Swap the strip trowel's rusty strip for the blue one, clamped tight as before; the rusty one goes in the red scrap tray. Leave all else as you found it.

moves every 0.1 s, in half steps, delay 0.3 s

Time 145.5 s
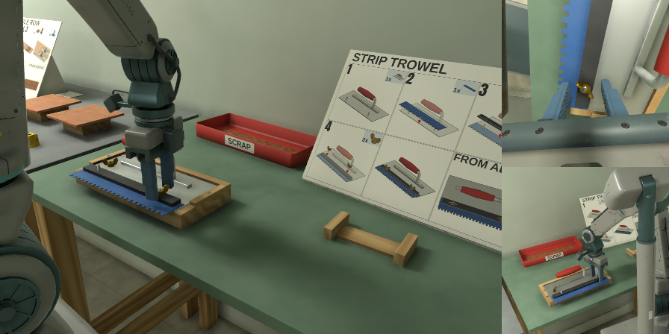C524 R460586418500600500534500594042e440476350

R500500500500374500500
R500500500500374500500
R500500500500374500500
R500500500500374500500
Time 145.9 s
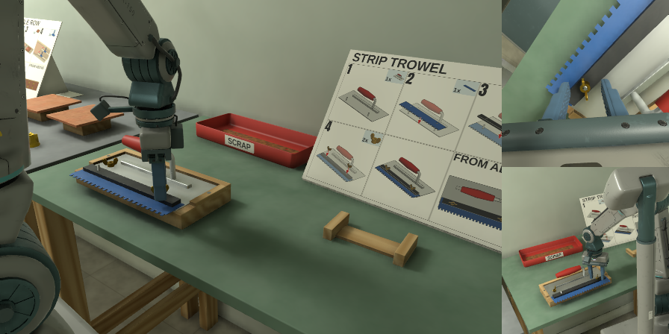C524 R460586418500600500460500592042e441476350

R500498500500374500500
R498500500500374500500
R500500500500374500500e509500498
R500500500500374500500e511500498
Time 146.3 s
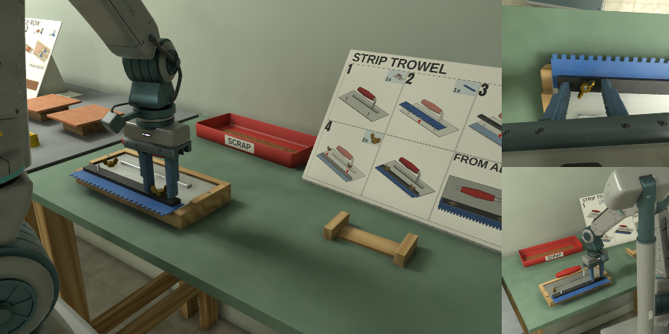C524 R460586418499600500404499526042e441476350

R500500500500374500500
R498500500500372500500
R498502500500390500465
R500502500500474500500
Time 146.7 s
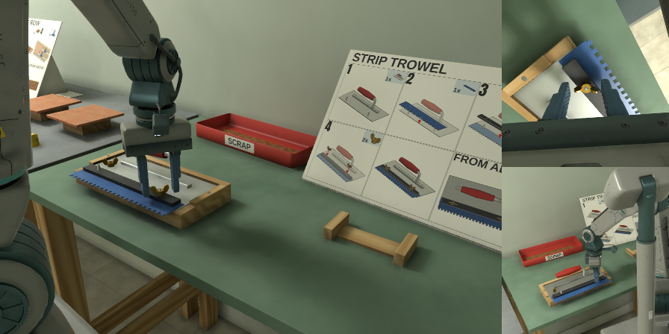C524 R460586418500600500419499441042e442476350

R502502500500564500500
R502500500500616498500
R502500500500628498500
R502500500500628500500
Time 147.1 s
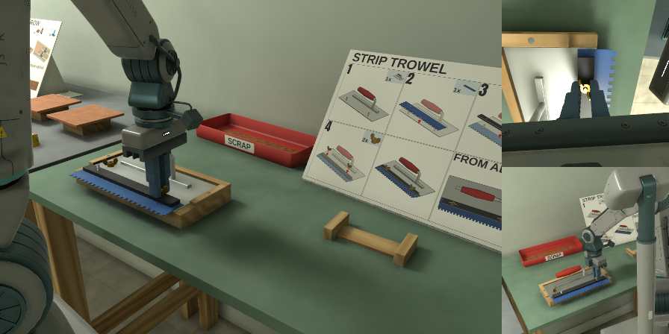C524 R460586418499600499436499423012e443476350

R502500500500628500500
R502500500500628500500
R502498500500626500500
R502498500500626500500
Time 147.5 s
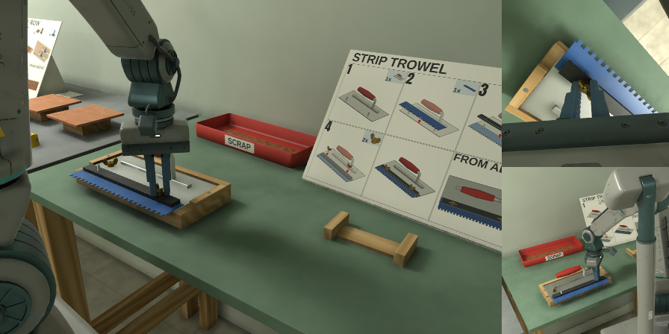C524 R460587418500600500400500503012e442476350

R502498500500626500500
R502498500500626500500
R502498500500628500500
R500498500500628500500
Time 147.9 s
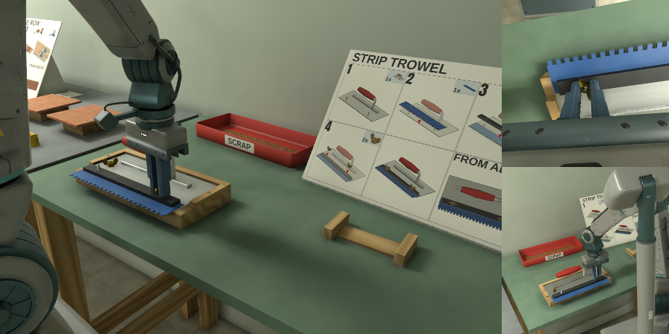C524 R460587418500600500440500580012e441476350

R500498500500618500530
R500498500500576500500
R500500500500532500500
hold
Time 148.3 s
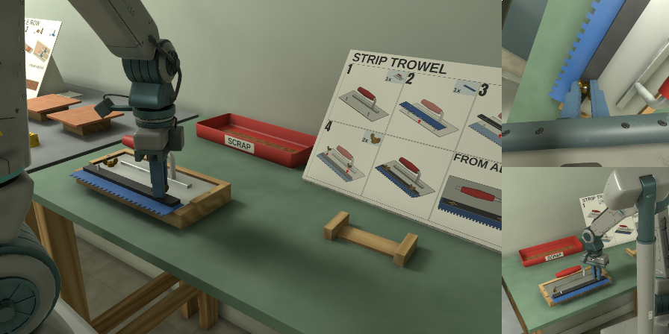C524 R460586418500600500523500597033e440475350

hold
hold
hold
R500500500500492500500
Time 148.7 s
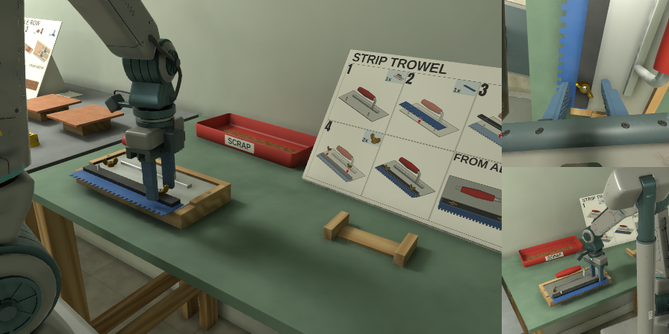C524 R460586418500600500537500593042e440475350

R500500500500450500500
R500500500500404500500
R500500500500380500500
R500500500500374500500
R500500500500374500500
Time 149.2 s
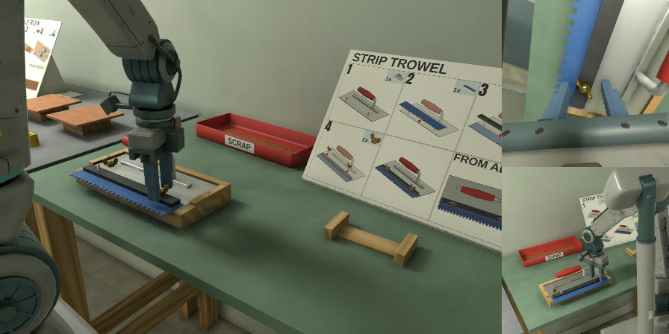C524 R460587418500600500504500600042e440476350

R500500500500374500500
R500500500500374500500
R500500500500372500500
R500500500500372500500
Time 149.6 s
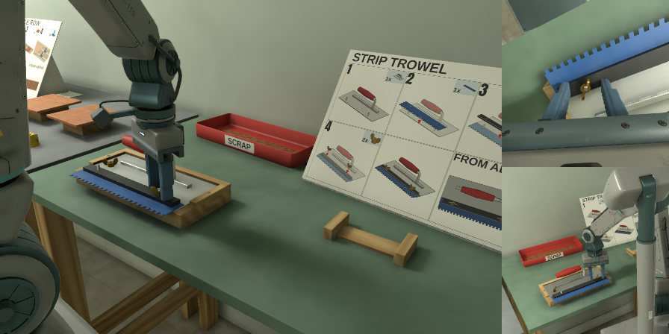C524 R460587418500600500425500566042e441476350

R500500500500374500500e507502495
R500498500500374500500e509502496
R502498498500374500500
R500500500500374500500
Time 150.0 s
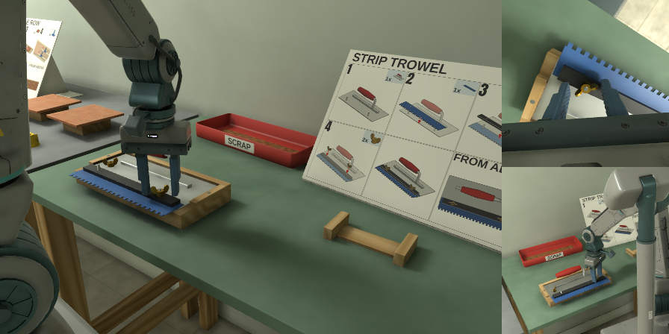C524 R460587418500600500402500482042e442476350

R500500500500390500465
R500500500500472500500
R500500500500564500500
R502500502500616498500
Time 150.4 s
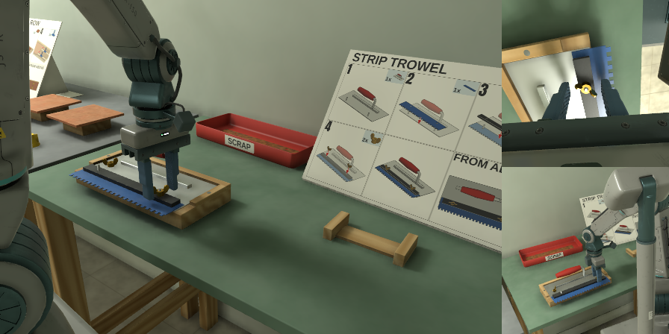C524 R460586418500600500449499414033e443476350

R500500502500628498500
R500500502500630498500
R500500502500630500500
R500500502500630500500
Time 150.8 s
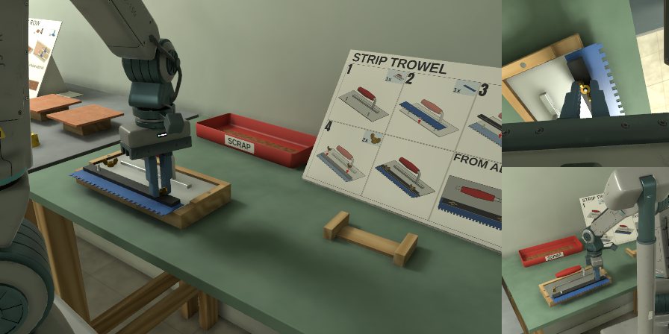C524 R460586418500600499409500459012e442476350

R502500502500628500500
R502500502500628498500
R502500502500626498500
R502500500500610498500
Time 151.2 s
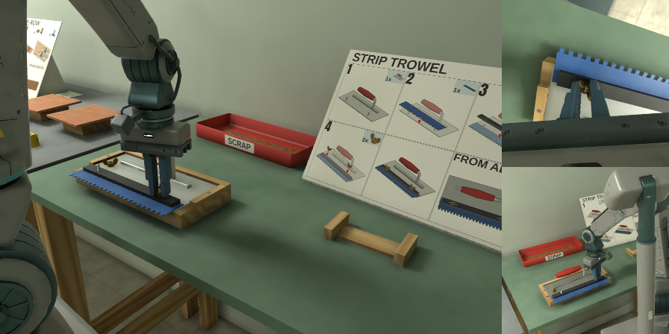C524 R460586418499600499411500546012e441476350

R502500500502592500500
R504500501502580498500
R504502501500578498500
R504502501500578500500
